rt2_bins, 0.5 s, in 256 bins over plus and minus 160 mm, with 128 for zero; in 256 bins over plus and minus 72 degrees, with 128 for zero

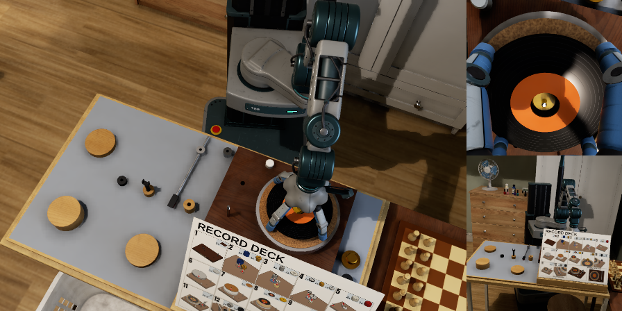R 495 112 878, 0 0 -100, 62 -78 0, 160, tips 0 -95 157, 96 0 156, 0 95 157, -93 0 157. Base. Camera 950 -46 2053, -45 -2 -89, -7 100 1

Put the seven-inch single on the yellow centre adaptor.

0 127 129 123 128 128 128 8 128 125 126 131 128 126 128 134 126 124 128 126 128 128 128
